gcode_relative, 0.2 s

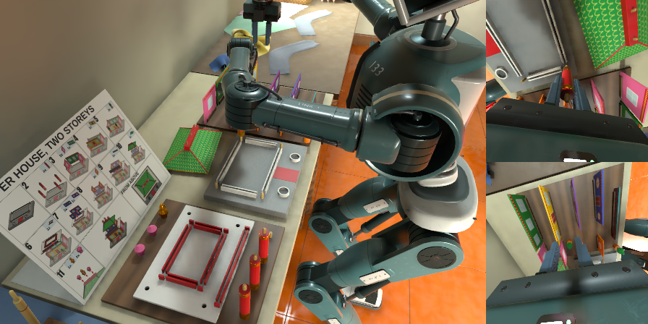R 472 -334 232, 0 0 -100, -100 0 0, 30. L 461 -77 105, 0 0 -100, 86 -51 0, 21. Base. Camera 170 835 749, 23 -72 -65, -95 -30 0

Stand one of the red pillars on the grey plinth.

T2 G91 G1 X0.0 Y-0.1 Z-5.5 A0.0 B0.0 C0.0 S0.0
